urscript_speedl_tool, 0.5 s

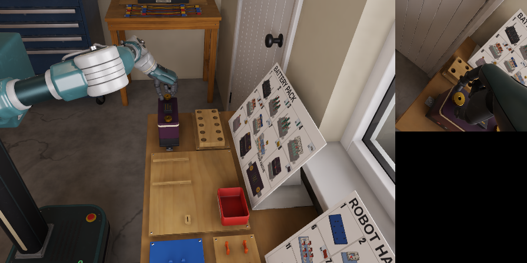R -99 637 941, 0 100 0, 98 0 20, 15, tips 7 27 125, 24 68 126, 7 45 70, -10 42 62, -22 41 56. Camera 758, 2 65 76, 100 -2 0

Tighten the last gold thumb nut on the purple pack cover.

speedl(in_tool([0.000, 0.000, 0.000, 0.00, 0.00, 0.00]), a=5)
rq_move(255)
set_thumb([0.016, 0.022, -0.001])
set_index([-0.011, -0.024, -0.005])
set_middle([0.000, 0.000, 0.000])
set_ring([0.000, 0.000, 0.000])
set_little([0.000, 0.000, 0.000])
